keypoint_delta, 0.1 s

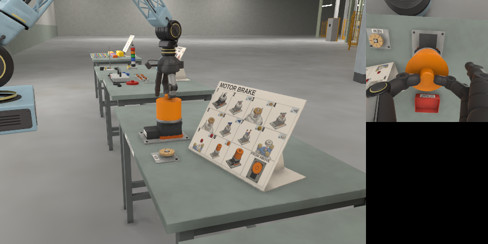R -60 288 1378, 0 100 0, -30 0 95, 27, tips 0 -26 157, 30 99 175, 0 24 160, -30 99 175. Base. Camera 472, 0 28 96, 100 0 0

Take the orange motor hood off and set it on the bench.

R500494500496500515504500486t500519491i500497501m500468481r500497501 B500500500
